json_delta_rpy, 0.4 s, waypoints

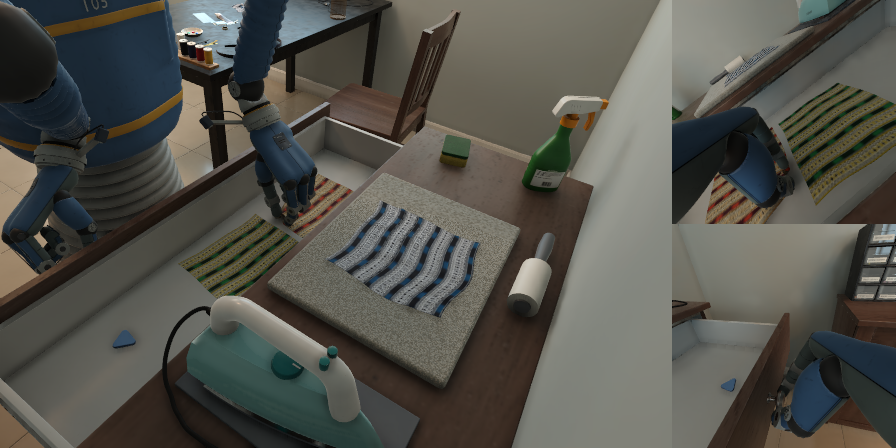R 348 -311 48, 53 -4 -85, -6 -100 1, 15, tips 24 39 199, 30 87 200, 11 72 101, -19 69 90. L 526 112 25, 2 0 -100, -99 16 -2, 4, tips 27 -54 197, 29 -99 199, 11 -70 117, -18 -65 104. Camera 1048 -559 730, -36 66 -65, 84 54 8

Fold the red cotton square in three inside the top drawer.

{"right": {"position": {"x": -0.3, "y": -0.2, "z": 0.7}, "rotation": {"roll": 0.3, "pitch": 0.0, "yaw": 0.2}, "grip": 0.00, "thumb": {"thumb_x": 7.0, "thumb_y": 37.0, "thumb_z": -10.8}, "index": {"index_x": 6.2, "index_y": -30.7, "index_z": -13.8}, "middle": {"middle_x": 0.0, "middle_y": 0.0, "middle_z": -0.1}, "ring": {"ring_x": 0.0, "ring_y": -0.4, "ring_z": 0.2}}, "left": {"position": {"x": -1.0, "y": 0.1, "z": -3.7}, "rotation": {"roll": 0.1, "pitch": 0.0, "yaw": 0.0}, "grip": 0.00, "thumb": {"thumb_x": 1.0, "thumb_y": -10.1, "thumb_z": -2.4}, "index": {"index_x": 1.9, "index_y": 12.1, "index_z": -3.2}, "middle": {"middle_x": 0.1, "middle_y": 0.1, "middle_z": -7.8}, "ring": {"ring_x": 0.0, "ring_y": -0.8, "ring_z": -8.5}}}
